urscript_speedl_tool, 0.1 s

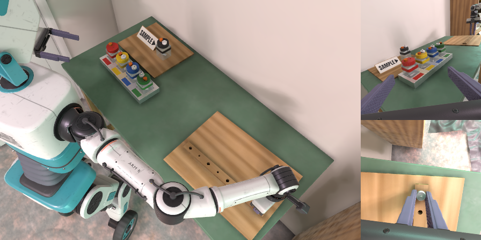R 272 963 259, 0 100 0, -77 0 -64, 21. L -489 878 940, 97 21 -10, -10 0 -100, 128. Base. Camera 996, 0 84 54, 100 0 0

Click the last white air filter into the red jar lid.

speedl(in_tool([0.000, 0.000, 0.000, 0.00, 0.00, 0.00]), a=5) # right
rq_move(228) # right
speedl(in_tool([0.000, 0.000, 0.000, 0.00, 0.00, 0.00]), a=5) # left
rq_move(0) # left
set_base([0.000, 0.000, 0.00])
